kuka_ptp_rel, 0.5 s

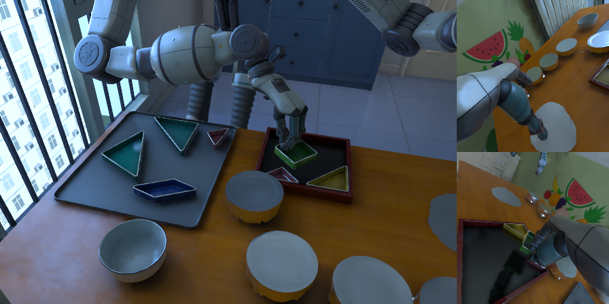R joints 59 4 -85 112 11 -73 43, 385 353 95, 9 12 -99, 56 82 14, 0, tips 21 50 153, 30 68 154, 6 68 155. L joints -1 48 54 98 73 -86 -34, 420 764 229, 0 0 -100, -98 18 0, 119, tips 21 13 152, 30 -130 154, 6 -130 154. Torso joints 506. Camera 1086 469 596, -74 -29 -62, -38 93 2

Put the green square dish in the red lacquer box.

R: PTP_REL {A1 -1.30, A2 -2.30, A3 -1.65, A4 -4.36, A5 -2.24, A6 2.31, A7 0.78}
